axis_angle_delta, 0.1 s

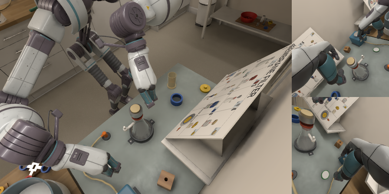R 615 -630 971, 0 1 -100, 96 28 0, 47, tips 22 11 153, 22 102 152, 8 54 93. L 637 -377 1065, 1 0 -100, -82 58 -1, 25, tips 24 -27 133, 25 -90 135, 9 -55 93. Camera 848 -641 1525, -37 47 -80, 86 51 -9

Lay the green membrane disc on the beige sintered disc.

right position: -1.1 0.0 -1.7; rotation: -0.18 0.11 -0.98 2.5; gripper: 3.4; thumb: 0.2 1.1 -1.5; index: 0.2 -0.6 -1.2; middle: 0.0 0.0 0.0
left position: 1.0 3.2 -0.1; rotation: 0.05 0.08 -1.00 5.9; gripper: 2.5; index: 0.0 -0.1 0.0; middle: 0.0 0.0 -0.1
